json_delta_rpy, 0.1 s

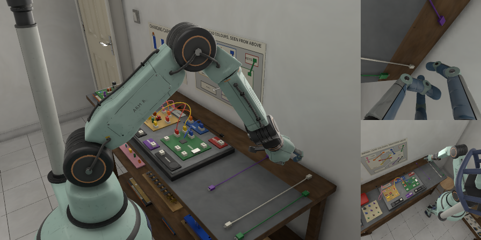R 627 -123 84, 63 8 -77, 76 11 64, 31, tips 0 28 103, 18 10 147, -18 11 146. Base. Camera -115 -676 758, 43 76 -49, 84 -53 -8

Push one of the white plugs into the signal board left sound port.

{"arm": {"position": {"x": 12.1, "y": -15.2, "z": -8.7}, "rotation": {"roll": 0.1, "pitch": -0.6, "yaw": -2.6}}}
